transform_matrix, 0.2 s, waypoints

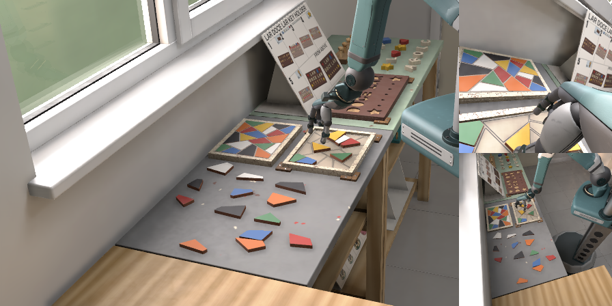R 533 203 55, 0 26 -96, 100 2 1, 39, tips 15 10 125, 15 84 126, 6 44 74. Base. Camera -1030 974 866, 85 -28 -44, -34 -94 -8
matrix: -0.016 1.000 0.001 0.533 0.964 0.015 0.265 0.203 0.265 0.006 -0.964 0.055; gripper: 0.039; thumb: 0.015 0.010 0.125; index: 0.015 0.084 0.126; middle: 0.006 0.044 0.074
base: 0.000 0.000 0.000

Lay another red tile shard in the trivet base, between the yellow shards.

matrix: -0.048 0.999 -0.006 0.529 0.962 0.047 0.271 0.223 0.271 0.008 -0.963 0.057; gripper: 0.032; thumb: 0.016 0.019 0.124; index: 0.016 0.075 0.125; middle: 0.006 0.044 0.073
